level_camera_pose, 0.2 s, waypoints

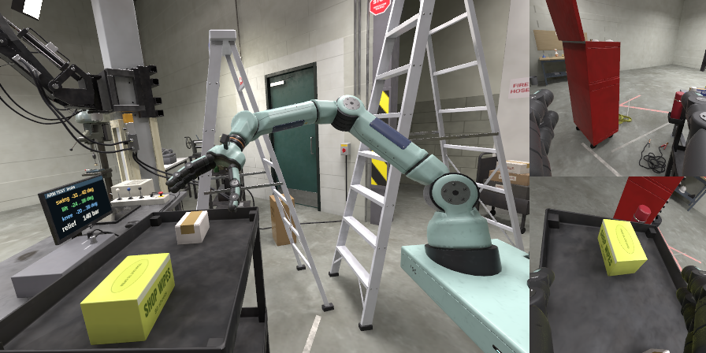R -177 170 636, -42 59 -68, -91 -30 31, 152, tips 0 -92 177, 15 90 178, -15 90 178. L 219 45 6, -97 7 -23, -23 -8 97, 152, tips 0 92 177, 15 -91 178, -15 -91 178. Camera 1435, -2 21 98, 100 7 0
R456542409458559432409470531152t500500500i500500500m500500500 L555511251403507477477492597152t500500500i500500500m500500500

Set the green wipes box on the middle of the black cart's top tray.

R446547402460564434408471527152
